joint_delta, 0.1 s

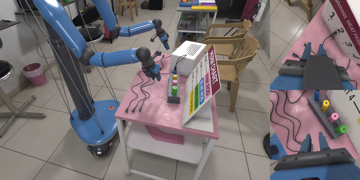R joints -6 20 84 24 -87 113, 601 -69 909, 22 43 -88, 96 -27 11, 28. L joints 21 13 91 -4 -78 10, 565 419 883, 37 21 -91, 51 -86 0, 28. Torso joints 731. Base. Camera 784 -852 1478, -30 71 -64, 94 35 -5

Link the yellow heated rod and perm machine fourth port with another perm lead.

R498503512442453485500 L494488516462487589500 B500500500
